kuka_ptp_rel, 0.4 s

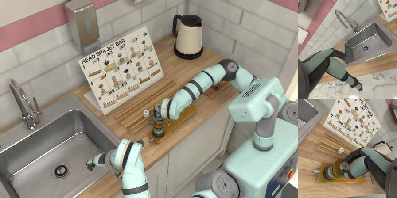R joints 134 16 -89 81 127 -115 155, 475 119 122, 0 1 -100, 89 -45 0, 18, tips 10 25 103, 20 55 105, 6 56 105. L joints 133 125 -76 115 137 -125 84, 355 480 272, 0 1 -100, -91 -42 -1, 81, tips 13 10 103, 18 -89 104, 3 -90 105. Torso joints 178. Base. Camera -89 690 1118, 50 -46 -73, -68 -73 -1

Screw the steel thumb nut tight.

R: PTP_REL {A1 -15.41, A2 9.17, A3 15.71, A4 14.15, A5 -23.51, A6 9.96, A7 -35.24}
R: GRIP(29.2)
R: SET_thumb({thumb_x 0.1, thumb_y -3.6, thumb_z 0.3})
R: SET_index({index_x -0.1, index_y 5.0, index_z 0.5})
R: SET_middle({middle_x -0.1, middle_y 5.4, middle_z 0.4})
L: PTP_REL {A1 0.02, A2 0.22, A3 -0.40, A4 0.11, A5 -0.37, A6 0.48, A7 -0.40}
SET_torso({t1 1.1})
